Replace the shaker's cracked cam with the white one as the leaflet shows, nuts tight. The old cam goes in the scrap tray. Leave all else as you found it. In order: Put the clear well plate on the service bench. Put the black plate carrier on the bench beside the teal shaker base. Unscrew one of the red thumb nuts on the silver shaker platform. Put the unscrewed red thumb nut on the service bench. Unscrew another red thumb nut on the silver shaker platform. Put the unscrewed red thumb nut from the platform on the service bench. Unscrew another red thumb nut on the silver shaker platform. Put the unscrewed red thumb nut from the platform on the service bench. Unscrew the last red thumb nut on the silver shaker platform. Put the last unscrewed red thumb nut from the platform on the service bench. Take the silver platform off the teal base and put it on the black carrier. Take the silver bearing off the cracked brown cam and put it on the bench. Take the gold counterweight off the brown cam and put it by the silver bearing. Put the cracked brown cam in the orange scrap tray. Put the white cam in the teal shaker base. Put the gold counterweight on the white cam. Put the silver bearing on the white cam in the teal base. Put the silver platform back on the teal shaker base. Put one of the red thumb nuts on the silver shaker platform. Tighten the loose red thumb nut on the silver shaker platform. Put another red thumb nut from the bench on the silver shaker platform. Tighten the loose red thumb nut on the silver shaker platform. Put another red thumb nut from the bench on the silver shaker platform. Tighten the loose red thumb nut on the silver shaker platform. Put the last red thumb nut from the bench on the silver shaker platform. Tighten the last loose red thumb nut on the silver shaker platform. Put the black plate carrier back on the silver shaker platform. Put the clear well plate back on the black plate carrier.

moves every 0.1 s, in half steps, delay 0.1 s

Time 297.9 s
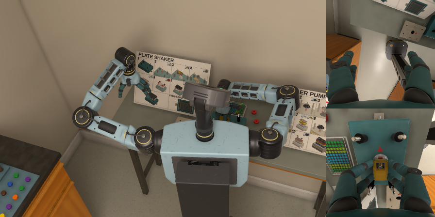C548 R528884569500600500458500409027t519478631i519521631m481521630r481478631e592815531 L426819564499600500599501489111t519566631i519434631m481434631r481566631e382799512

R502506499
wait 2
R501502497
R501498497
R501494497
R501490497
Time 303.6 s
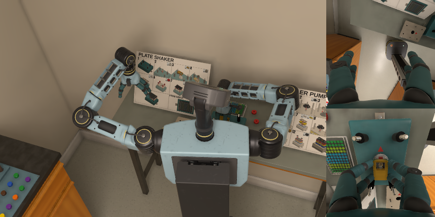C548 R528884570500600499459499409027t519479631i519521631m481521630r481479631e592815531 L426819564499600500599501489111t519566631i519434631m481434631r481566631e382799512

hold
R502498495
R503498496
R503500496
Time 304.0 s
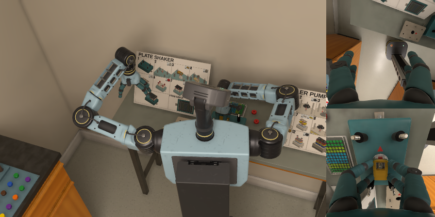C548 R527884569500600499459499409027t519478631i519521631m481521630r481478631e592815531 L426819564499600500599501489111t519566631i519434631m481434631r481566631e382799512

hold
hold
hold
R502502499
R502504499
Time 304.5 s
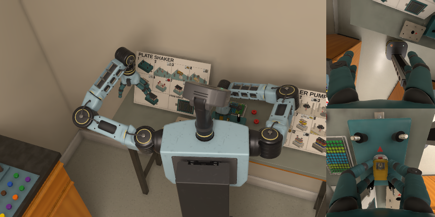C548 R528885569500600499459499409027t519478631i519521631m481521630r481478631e592815531 L426819564499600500599501489111t519566631i519434631m481434631r481566631e382799512

R501506497
R503506496
R503504496
hold
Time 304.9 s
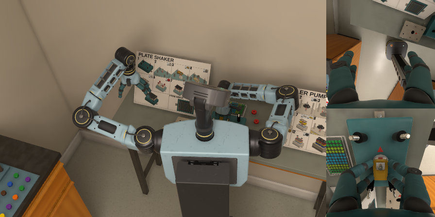C548 R528886570500600499459499409027t519478631i519521631m481521630r481478631e592816531 L426819564499600500599501489111t519566631i519434631m481434631r481566631e382799512

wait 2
R501500497t500505498i500491497m500491497r500510497
Rt500499500i500500501m500499500r500499500
Rt500498500i500502500m500502500r500498500
Rt500496500i500504500m500504500r500496500
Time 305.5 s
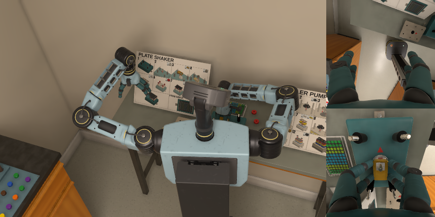C548 R528886569500600499459499409028t519478631i519522631m481522631r481478631e592816531 L426819564499600500599501489111t519566631i519434631m481434631r481566631e382799512

Rt500493500i500508499m500508500r500493500
Rt500493500m500508500r500493500
Ri500505500m500505500r500495500
Rt500498500r500498500
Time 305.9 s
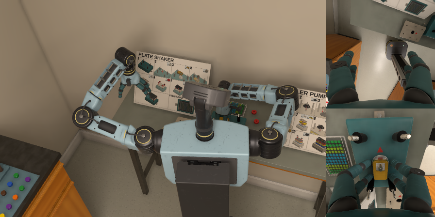C548 R528886570500600499459499409043t519470631i519529631m481529631r481471631e592816531 L426819564499600500599501489111t519566631i519434631m481434631r481566631e382799512

hold
hold
R503484496
R503468496
R505440496
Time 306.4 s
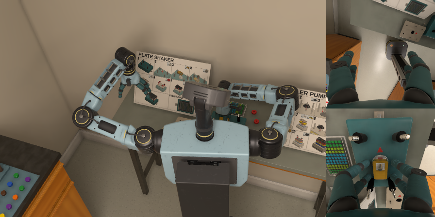C548 R528885569500600499459499409045t519469631i519530631m481530631r481470631e592816531 L426819564499600500599501489111t519566631i519434631m481434631r481566631e382799512

R510422493
R527426478
R546448462
R568484443500498500500
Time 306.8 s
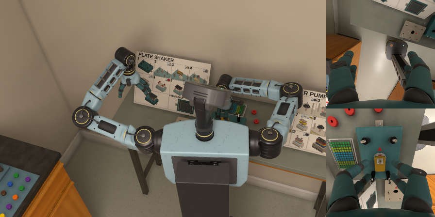C548 R530874568500600500459500409045t519469631i519530631m481530631r481470631e595811530 L426819564499600500599501489111t519566631i519434631m481434631r481566631e382799512

R585514428500496500500
R594534417e586506425
R597542416497496499500e585506417
R592548418497496499500e575510415
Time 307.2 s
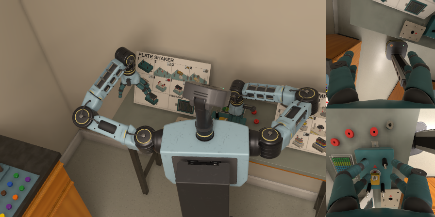C548 R546876554499600501460500408045t519469631i519530631m481530631r481470631e612810517 L426819564499600500599501489111t519566631i519434631m481434631r481566631e382798511

R583556427497496499500e563516419
R564566443497496499500e540518441
R542570462
R523560478
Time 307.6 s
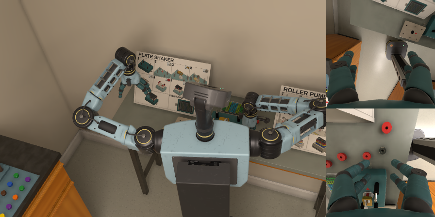C548 R557885545499600500462500407045t519469631i519530631m481530631r481470631e619812507 L426819564499600500599501489111t519566631i519434631m481434631r481566631e382799512

R508542489
R502522495
hold
R501502497
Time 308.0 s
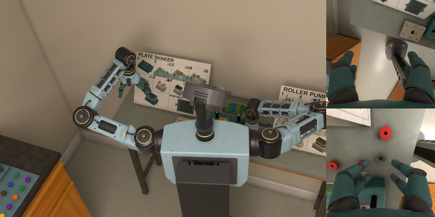C548 R558892543500600499463499407045t519469631i519530631m481530631r481470631e620815505 L426819564499600500599501489111t519566631i519434631m481434631r481566631e382799512

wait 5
R499500498
hold
hold
R499498498
hold
hold
R499506498t500505500i500495500m500495500r500505500
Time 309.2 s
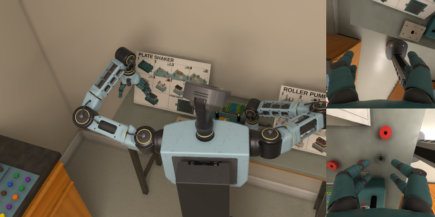C548 R558892543500600499463499407045t519469631i519530631m481530631r481470631e620815505 L426819564499600500599501489111t519566631i519434631m481434631r481566631e382799512

R499516498
R499528498t500505500
R500534500i500496500m500496500r500504500
R501530497t500507499i500489498m500490498r500510498
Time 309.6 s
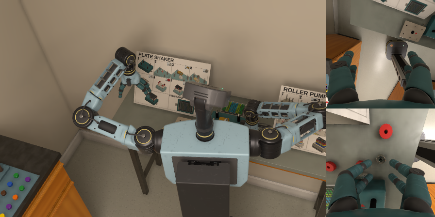C548 R558896543500600499463499407035t519475631i519526631m481525631r481475631e619817506 L426819564499600500599501489111t519566631i519434631m481434631r481566631e382799512

R499522498t500503499i500496499m500496499r500504499
Rt500499500i500502500m500502500r500498500
Ri500505501m500505501r500495501
hold
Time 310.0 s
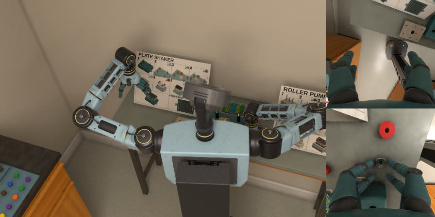C548 R558899544500600499463499407030t519477630i519522630m481522630r481478630e619818507 L426819564499600500599501489111t519566631i519434631m481434631r481566631e382799512

hold
hold
Rt500511500i500488500m500489500r500511500
hold
Rt500506500i500495500m500495500r500505500
